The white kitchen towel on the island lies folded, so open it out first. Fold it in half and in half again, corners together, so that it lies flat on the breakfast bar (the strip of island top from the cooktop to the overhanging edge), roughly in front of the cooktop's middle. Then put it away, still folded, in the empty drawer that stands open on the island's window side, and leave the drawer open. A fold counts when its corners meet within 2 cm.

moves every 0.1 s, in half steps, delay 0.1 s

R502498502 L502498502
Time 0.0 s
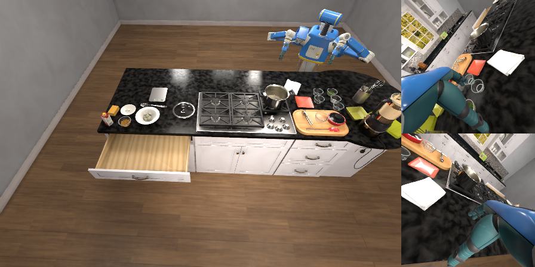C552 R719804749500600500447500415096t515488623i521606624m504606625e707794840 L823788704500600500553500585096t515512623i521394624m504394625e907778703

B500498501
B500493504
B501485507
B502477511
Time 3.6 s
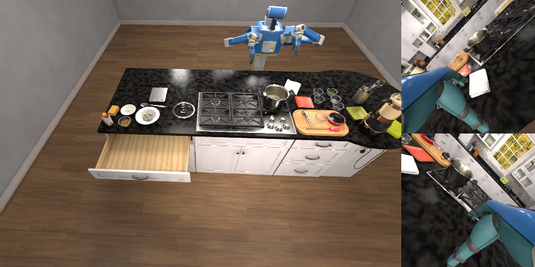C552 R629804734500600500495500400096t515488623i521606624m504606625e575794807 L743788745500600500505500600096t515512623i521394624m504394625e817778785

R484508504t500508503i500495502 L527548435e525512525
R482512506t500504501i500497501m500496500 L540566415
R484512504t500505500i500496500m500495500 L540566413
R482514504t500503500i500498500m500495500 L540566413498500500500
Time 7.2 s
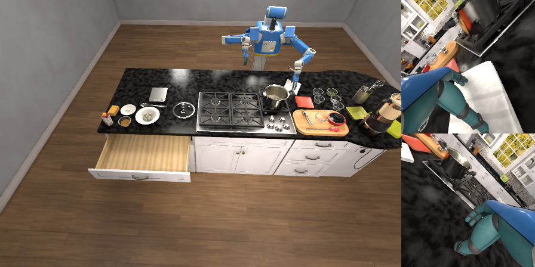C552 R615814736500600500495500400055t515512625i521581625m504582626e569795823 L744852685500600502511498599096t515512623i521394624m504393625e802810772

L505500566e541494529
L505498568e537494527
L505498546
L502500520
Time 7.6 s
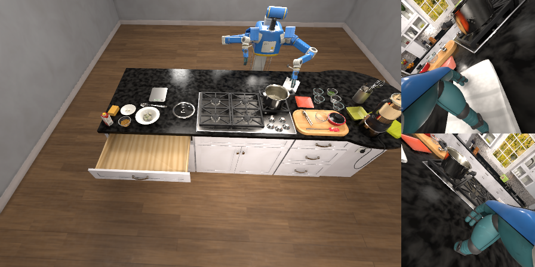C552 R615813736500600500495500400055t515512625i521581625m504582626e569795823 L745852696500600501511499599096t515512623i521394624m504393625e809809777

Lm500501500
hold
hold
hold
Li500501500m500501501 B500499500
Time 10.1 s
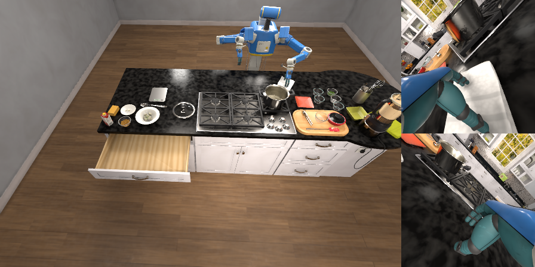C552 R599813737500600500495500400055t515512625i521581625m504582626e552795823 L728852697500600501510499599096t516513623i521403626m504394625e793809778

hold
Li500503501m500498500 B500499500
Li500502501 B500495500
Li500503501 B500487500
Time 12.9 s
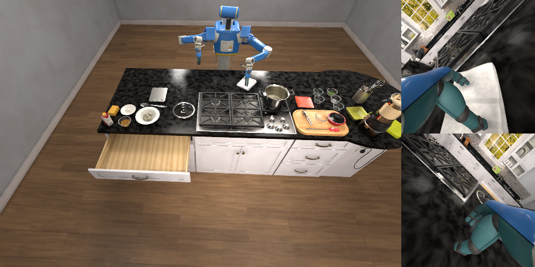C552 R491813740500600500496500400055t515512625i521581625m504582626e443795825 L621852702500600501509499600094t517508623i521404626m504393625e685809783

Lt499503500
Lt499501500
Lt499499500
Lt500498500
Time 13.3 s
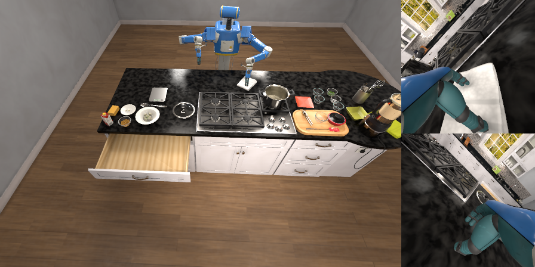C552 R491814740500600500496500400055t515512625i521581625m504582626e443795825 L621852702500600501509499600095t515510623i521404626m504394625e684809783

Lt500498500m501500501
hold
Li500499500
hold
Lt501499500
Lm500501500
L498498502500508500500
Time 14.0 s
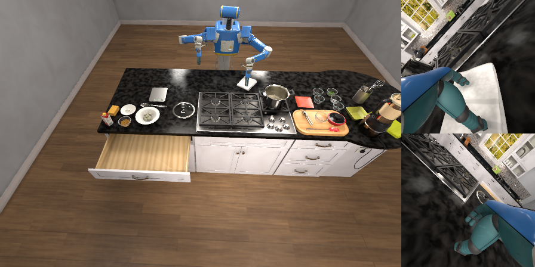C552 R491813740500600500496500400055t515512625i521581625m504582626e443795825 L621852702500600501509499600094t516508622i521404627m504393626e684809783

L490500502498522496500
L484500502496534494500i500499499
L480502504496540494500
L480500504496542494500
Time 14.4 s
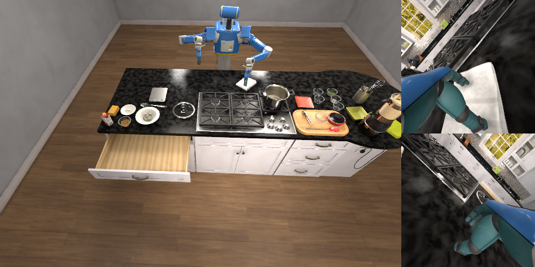C552 R491813740500600500496500400055t515512625i521581625m504582626e443795825 L618852702504600499528500596094t516507622i521403626m504394625e685809783

L480502504496542494500i500502501
L480500502496542494500i500503502
L478502502496542494500
L478502500496542494500i500501500
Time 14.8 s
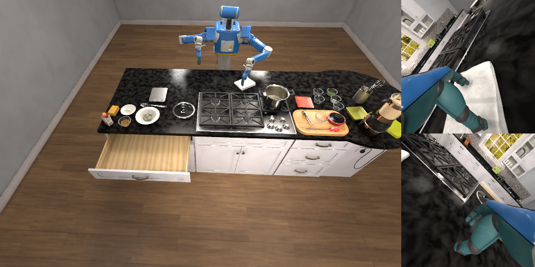C552 R491813740500600500496500400055t515512625i521581625m504582626e443795825 L614853702507600494554501584093t516508622i520404627m504394625e684809783

L476502499496542494500i500499499
L476502495496542494500t499500500i501496498
L472502491496542494500i501492497m501499499
L472502487496540494500i501490497
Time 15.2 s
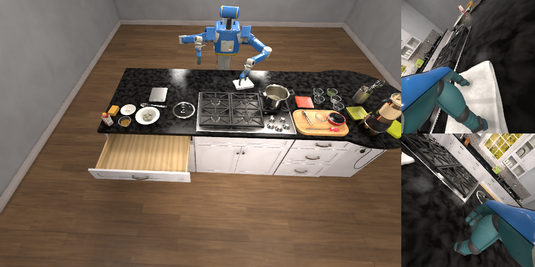C552 R491813740500600500496500400055t515512625i521581625m504582626e443795825 L609853701508599488575501566093t516508622i520405627m504395625e681810780

L470500485496542494500i501489496
L470500483496542492500i502488496m500499500
L470500481496542492500i502488496
L478488482496536494500t500498501i501490496m500501501
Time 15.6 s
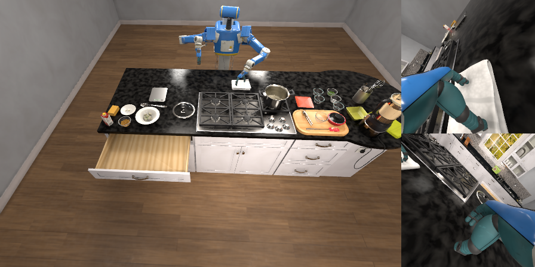C552 R491813740500600500496500400055t515512625i521581625m504582626e443795825 L604853697509598484589500546096t516508622i521399626m504393625e677810777

L498460488i501491496
L526440487496514500500t500495503i500499500m500508501
L556438479490520502500t500499502i500503501m500506500e514474504
L577446470486528504500t500496501i499511502
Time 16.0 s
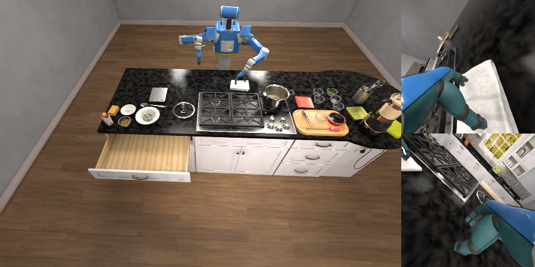C552 R490814739500600500496500400055t515512625i521581625m504582626e443795825 L606844693507597478596500529094t515505625i522394624m504399626e674807775

L587456464486532506500i499508501m500504500
L589458460486534506500t500495500i500508501m499500500
L589460460486536506500t500493501i500504501m500504500
L571464468486530504500t500500499i500502500
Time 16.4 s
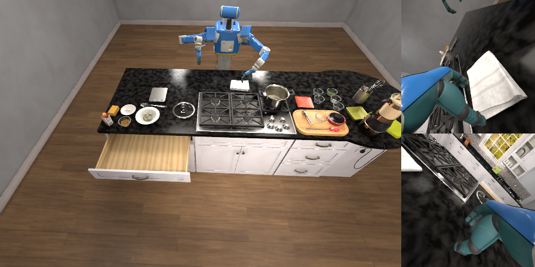C552 R491813739500600500496500400055t515512625i521581625m504582626e443795826 L623836685496595469600506506081t515499625i521405626m504401625e674805775

L542478483t500499499i500502499m500505500
Li500501499m500505500
Lt499498500i500503500m500505500
L500496504500500500500t500490501i500506501m500503500
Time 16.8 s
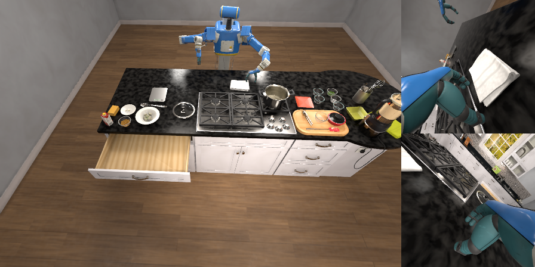C552 R491813740500600500496500400055t515512625i521581625m504582626e443795825 L628834683493594466600507499076t515498624i521408625m504408625e673804773

Lt501475499i500516500m500507499
Lt500495500i500502500m500502500
L498502504t500509499i500495499m500499500
L488522510510508498500
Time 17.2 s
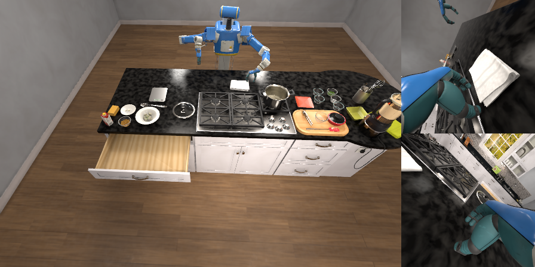C552 R491813739500600500496500400055t515512625i521581625m504582626e443795825 L628834683493594466600507499061t515488625i521414626m504411625e673804774

L474546521520518498500
L468562523524524497500
L472564519520520500500
L484560512512512500500
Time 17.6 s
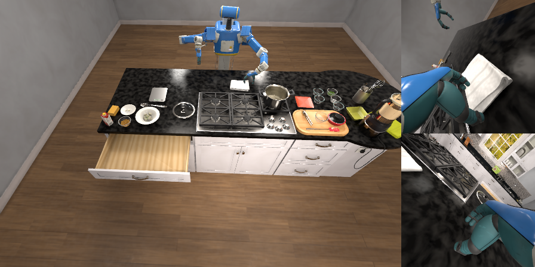C552 R491814739500600500496500400055t515512625i521581625m504582626e443795825 L623845686490597480599507487072t515497624i521410625m504410625e664806769

L494554510
L502536508
Lt500494500i500505500m500505500
L496498502i500506500
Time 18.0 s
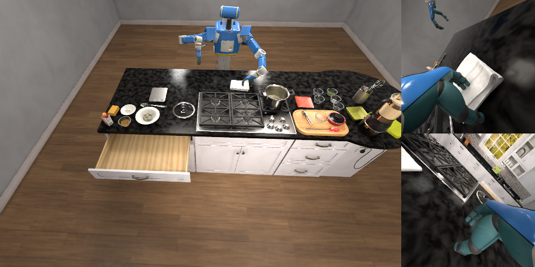C552 R491813740500600500496500400055t515512625i521581625m504582626e443795826 L622853688490598482599507485070t515496624i521411625m504410625e662810769

L492498502t500494500i500510500m500509500
L488498504t500495500i500505500m500505500
L488498504t500491500i500509500m500509500
L490498504t500499500i500501500m499500500
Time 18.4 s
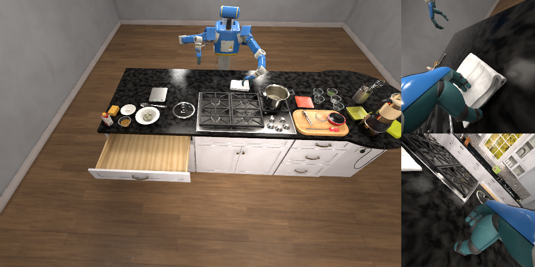C552 R491814740500600500496500400055t515512625i521581625m504582626e443795826 L620853688490598482599507485053t516488624i521420625m504419625e662810769

L490498504t500495500i500504500m500502500
L488498504t500490499i500507499m500503499
L488500504t500488499i500508499m500505499
L488500504t500489498i500507499m500505499
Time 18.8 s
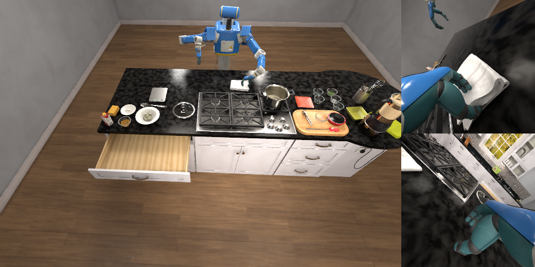C552 R491813740500600500496500400055t515512625i521581625m504582626e443795825 L617853688490598482599507485038t516478624i521427625m504424624e662810769

L490500504t500492499i500506500m500505500e498494498
L488498504t500494499i500505500m500505500
L490496504t500495499i500505499m500504500
L492498504t500495499i500504499m500504500
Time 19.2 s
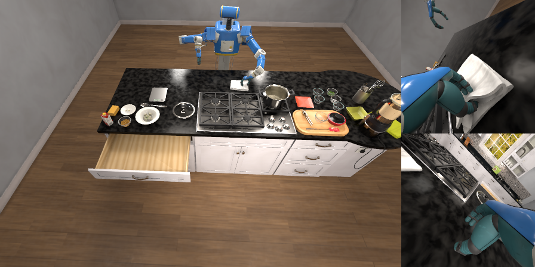C552 R491813740500600500496500400055t515512625i521581625m504582626e443795825 L615853688490598482599507485023t516470622i521435624m504430624e662810769

L494496504i500503500m500503500
L486472504t500497500i500502500m500503500
L472442507t500497500i500503500m500503500
L460420509t500496500i500503500
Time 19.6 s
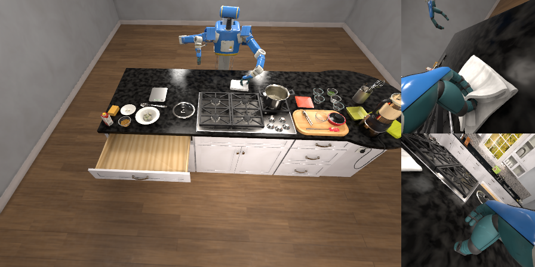C552 R491814739500600500496500400055t515512625i521581625m504582626e443795826 L612848689490598482599507485015t516466622i521438624m504434624e662808768

L454418511i500503500m500502500
L442428513496500498500t500496500i500503500m500503500
L428436516492498496500t500496499i500504499m500503500
L414444518488496496500t500496499i500504499m500503500
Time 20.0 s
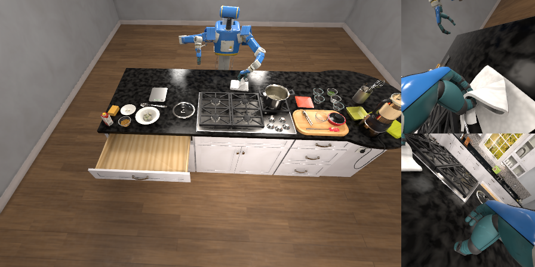C552 R491814740500600500496500400055t515512625i521581625m504582626e443795826 L601834691492598480599505486010t516464622i521440624m504437624e660803767

L406450518484494496500t500496499i500505499m500503500e484478490
L402452520484494496500
L406454520484494496500t500495499
L436466515490496498500i500505499m500502500
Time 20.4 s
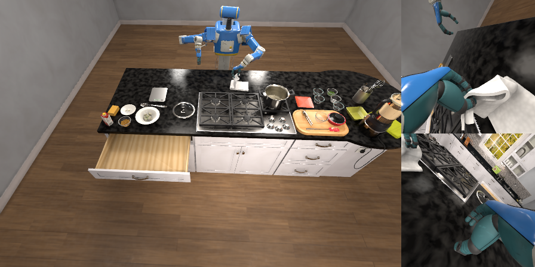C552 R491814740500600500496500400055t515512625i521581625m504582626e443795825 L583825693496595470599501489008t516463622i521441624m504440624e656799765

L470484509t500494499
Lm500502500
Lt500493498i499506498m500503499
hold
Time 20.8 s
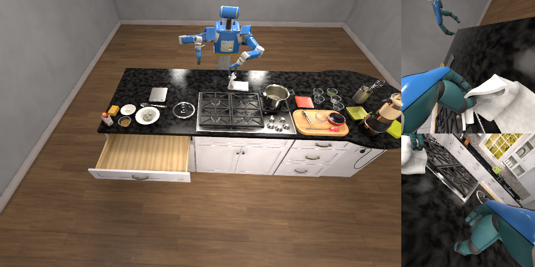C552 R491814739500600500496500400055t515512625i521581625m504582626e443795825 L579824694497595468600500490006t516463623i521442625m504441625e655798765

Li500507498
hold
hold
L504496502
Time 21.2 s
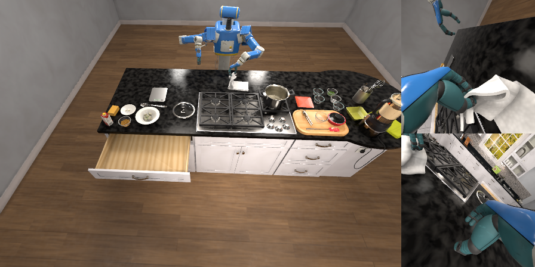C552 R491814740500600500496500400055t515512625i521581625m504582626e443795825 L579824694496595468600501490006t516463623i522442625m504442624e655798765

Lt500493498m500502499
hold
hold
hold
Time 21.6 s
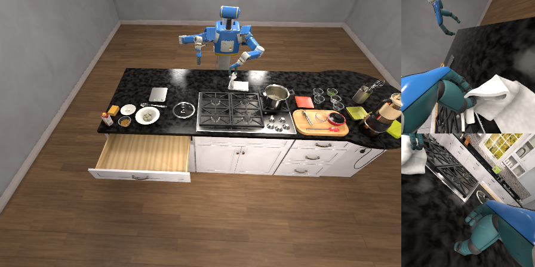C552 R491814740500600500496500400055t515512625i521581625m504582626e443795825 L579824694496595468600501490006t516463623i522442625m504442624e655798765

Lm500502500
hold
hold
Lt500492498i499507498m500502499
hold
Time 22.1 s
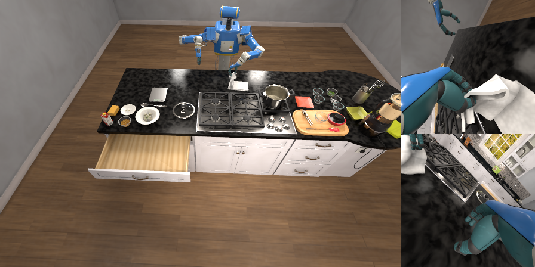C552 R491814740500600500496500400055t515512625i521581625m504582626e443795825 L579824694496595468600501490005t516463623i522442625m504442625e655798765

Lm500503499
Lt500491497
Li500508497
hold
L502498504
L480512506i499508498
L450532511498498504500
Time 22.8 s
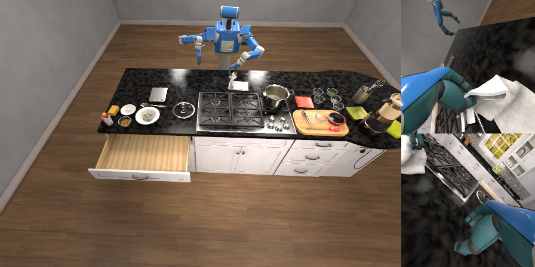C552 R491813740500600500496500400055t515512625i521581625m504582626e443795825 L578824694496595468600501490005t516463623i522443625m504443625e655798765

L426546514498496506500
L420550516498494508500m501503499
L420548516498494508500
L422550516498496508500e460526495
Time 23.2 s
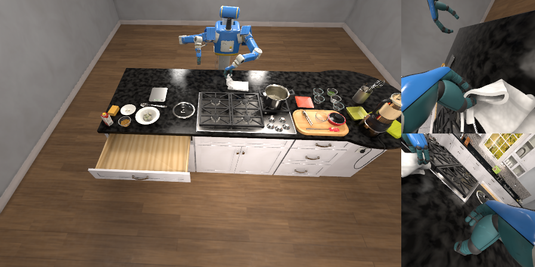C552 R491814739500600500496500400055t515512625i521581625m504582626e443795825 L563834697493594467600505494005t515463624i521443626m504443625e648805764

L428546514498496508500t501490497m500503499
L434544513498496510500
L438542513500496510500i499508497
L442540511500496512500
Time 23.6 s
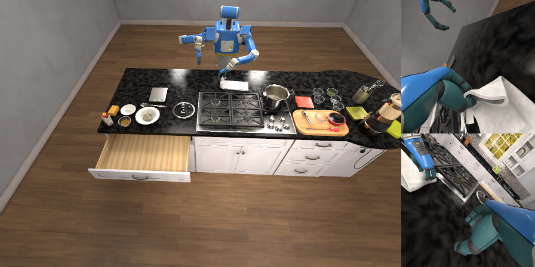C552 R491814740500600500496500400055t515512625i521581625m504582626e443795825 L549844699489594467599511496004t515463624i521443626m504443625e641810763

L450534509500496510500m500504499
L454532511498496510500
L460522511498494506500t501492498i500507498m500502499
L468512509500490500500t501497499i500502499m500500499
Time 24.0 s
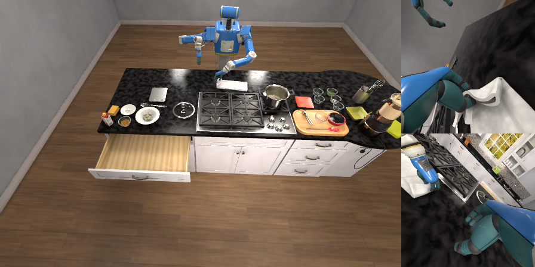C552 R491814739500600500496500400055t515512625i521581625m504582626e443795825 L539850701484593466599516499004t515463624i521443626m504443625e635815764

L476502505500488496500t500509501i500491500m500490500
L478498506500488494500t500506501i500495500m500495500
L478498506500488494500t500515500i500486499m500487500
L476496507500488494500t500507500i500494500m500495500
